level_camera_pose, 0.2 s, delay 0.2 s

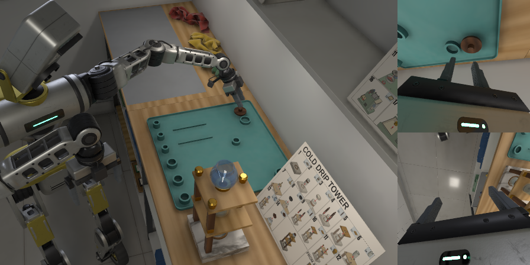R -230 844 658, 0 100 0, 77 0 63, 110. L 225 1122 1369, 48 87 -13, 25 1 97, 38. Base. Camera 1205, 3 69 72, 100 -4 0
R442711415500600500577500563110 L556781592548587487525501597038 B500500500

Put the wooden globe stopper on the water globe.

L557784594549587489522500598038
